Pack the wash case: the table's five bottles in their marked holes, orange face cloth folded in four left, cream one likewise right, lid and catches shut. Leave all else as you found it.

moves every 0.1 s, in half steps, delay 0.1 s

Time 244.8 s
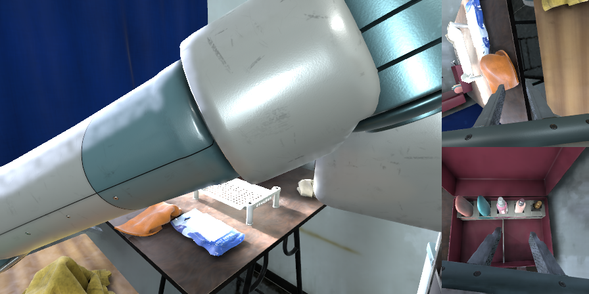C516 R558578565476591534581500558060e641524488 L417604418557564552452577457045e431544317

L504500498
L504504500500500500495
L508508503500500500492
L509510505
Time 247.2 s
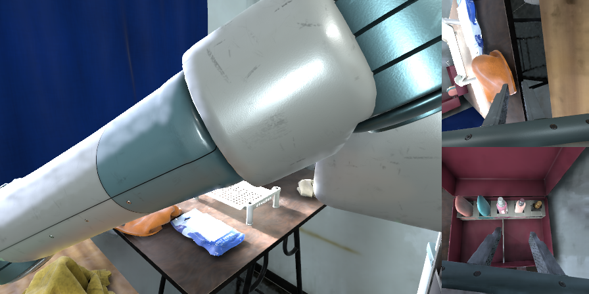C516 R558578565476591534581500558060e641524488 L424614424557564552453577456028e435548322

hold
hold
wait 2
L502496499
L504492500502500499472
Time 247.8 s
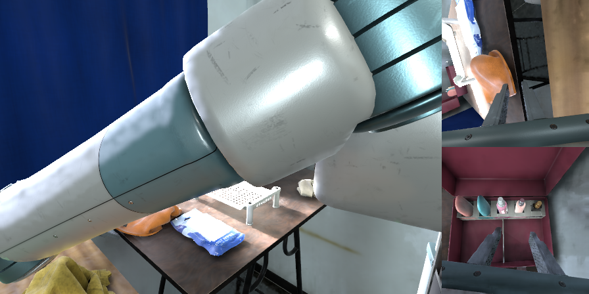C516 R558578565476591534581500558060e641524488 L425615425557564552453577456028e436549323

hold
hold
hold
hold
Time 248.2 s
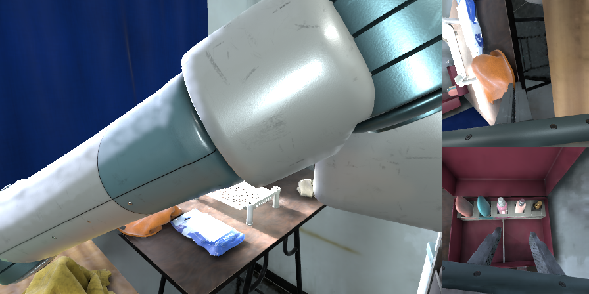C516 R558578565476591534581500558060e641524488 L425614425557564552453577457003e436549323

hold
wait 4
R495494489497504499500 L504484500
R488490479495510498500 L508468503
R479484468489516496500 L512448508
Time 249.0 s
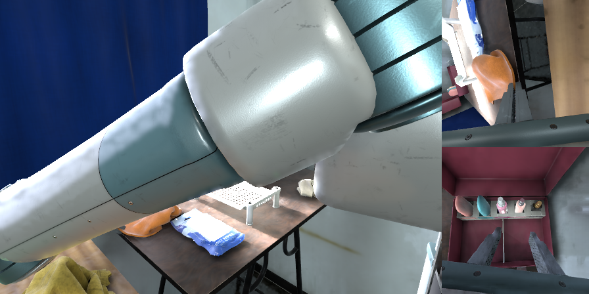C516 R558578565476591534581500558060e641524488 L425614425557564552453577457003e436549323

R472480458486520493500 L517432510
R469474450481522493500 L521418513501502502500
R466474443479524492500 L521410513502504504500
R465472441479526492500 L521404513503508507500
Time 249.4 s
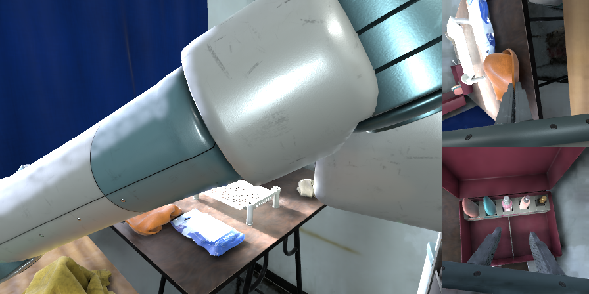C516 R554576559482594530587501550060e637517492 L428605427556564552453577456003e433546320

R464472439479528492500 L521404513506514513500
R464470439479528492500 L517412510506518519500
R463472438477528493500e431330531 L514424507509524525500
R462474436475528494500 L513434505510526526500
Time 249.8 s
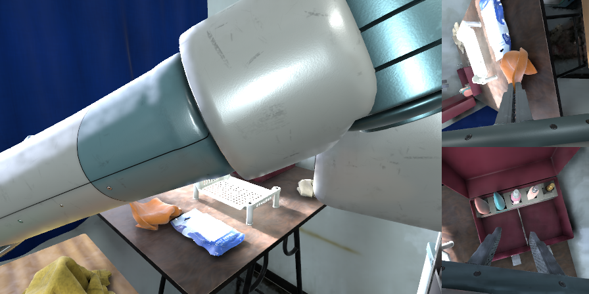C516 R547572550490597521593502536060e631499498 L431590429555567550445574461003e429539318

R454478433474528496503 L511442504510528528500
R450482433474526501500 L511444504510526528500
R447484432473524503496 L509444505510526528500
R447488432472524506500 L508444503510526528500
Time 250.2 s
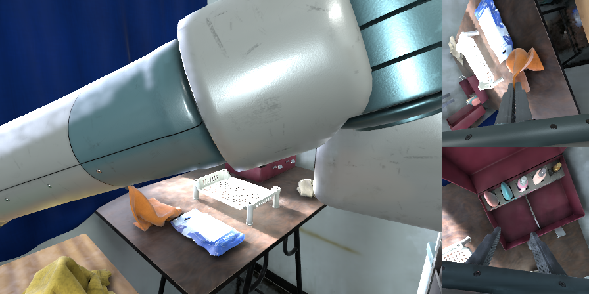C516 R541569540496600509598502520063e619478501 L432580431551573546430566474003e427532319

R446490432473524508500 L510444502510528528500
R444494433472522510500 L509444500510528528500
R444494433473522512500 L509444500510528528500
R444494433473522514500 L508444503510528528500
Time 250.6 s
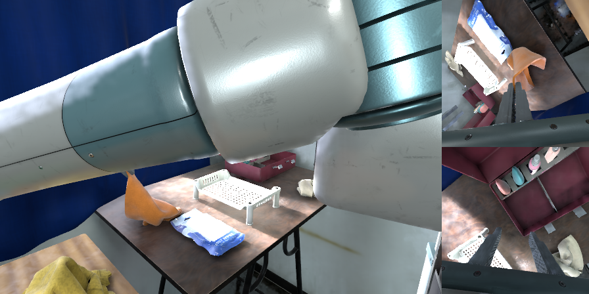C516 R532568530493600495600508506059e612473503 L434571431546578543417555489003e425526320

R442492434473522514497 L509444505511526530500
R442494434473520512500 L509444505511526530500
R442494434473520512500 L508444503511526530500
R442494434473522512500 L506444504510526528500
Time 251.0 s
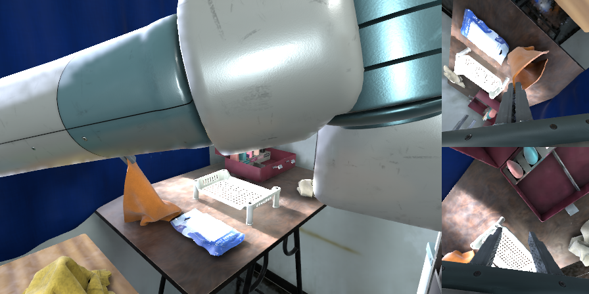C516 R523567521485597483599514494056e608472504 L435564432540582541410543503003e423519321

R440492435473522514500 L507444506509528529500
R441492437473522514500 L507444506509528529500
R441492437473522514497 L507442506509528529500
R443494436473522512507 L507442506510526528500
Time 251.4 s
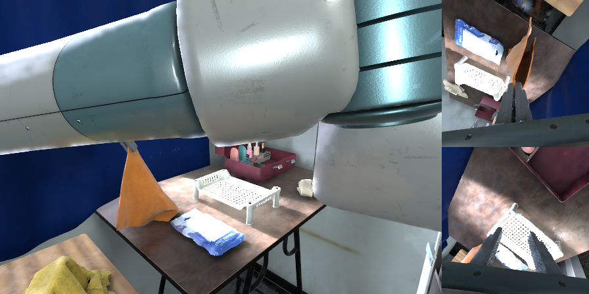C516 R512566510475592470596519478056e605473504 L436554434531586540405525521003e422513323

R443494436473522512500 L507442506510526528500
R443494436473522512500 L509444505510526528500
R441494437473522514500 L509442505510526528500
R442492438473520514500 L509442505510526528500
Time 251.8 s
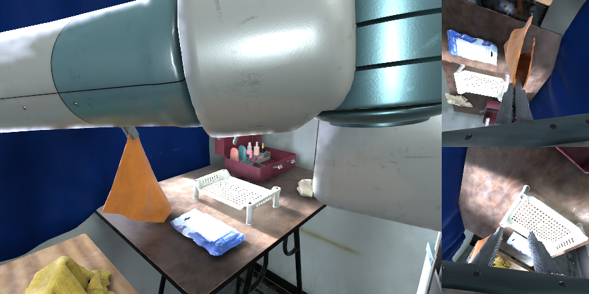C516 R503566500465585460591520463053e602474505 L437545435523588541407508536003e422506324

R442492438473522514503 L507442506510526528500
R441490441473522514500 L507442506511528530500
R441490441473522514496 L507442506511528530500
R441490441473522514500 L509440505510528528500
